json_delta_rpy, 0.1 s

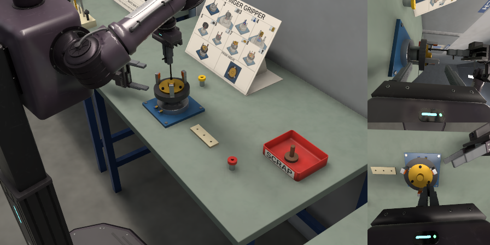R 482 -13 188, 0 0 -100, 6 100 0, 4. L 425 69 107, 34 -94 0, 0 0 100, 86. Base. Camera -347 -1036 963, 51 59 -63, 73 -68 -4

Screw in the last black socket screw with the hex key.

{"right": {"position": {"x": 1.2, "y": 0.8, "z": 0.0}, "rotation": {"roll": -0.1, "pitch": 0.0, "yaw": -11.9}, "grip": 0.00}}
